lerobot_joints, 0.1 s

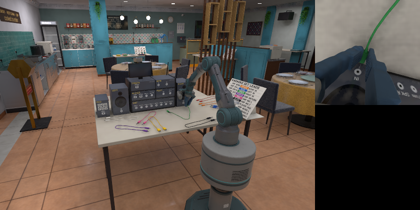R joints -4 36 94 2 36 -6, 671 50 840, 23 4 -97, -15 99 0, 11. Torso joints 65. Base. Camera -973 705 1511, 91 -20 -36, -22 -98 -1
{"j1.pos": -4.0, "j2.pos": 36.1, "j3.pos": 94.1, "j4.pos": 2.3, "j5.pos": 36.4, "j6.pos": -6.4, "grip.pos": 12, "t1.pos": 64.9, "forward.pos": 0.0, "left.pos": 0.0, "turn_left.pos": 0.0}

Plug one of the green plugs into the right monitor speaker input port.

{"j1.pos": -4.1, "j2.pos": 36.8, "j3.pos": 92.8, "j4.pos": 2.2, "j5.pos": 37.1, "j6.pos": -6.2, "grip.pos": 0, "t1.pos": 64.9, "forward.pos": 0.0, "left.pos": 0.0, "turn_left.pos": 0.0}
